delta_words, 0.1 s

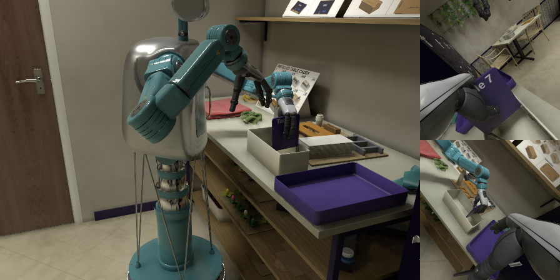R 114 251 982, 0 100 0, 86 0 51, 96, tips 15 -12 123, 21 106 124, 4 106 125. L 274 413 1182, -5 98 -18, -23 16 96, 1, tips 17 -38 124, 21 -54 125, 4 -53 125. Base. Camera 1375, 0 34 94, 100 0 0

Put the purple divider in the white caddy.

R right 1 down 1 tipaway 0t500500500i500500500m500500500 L right 3 down 12 away 2 tipleft 3 close 1t500480492i499513495m500504498 B500500500
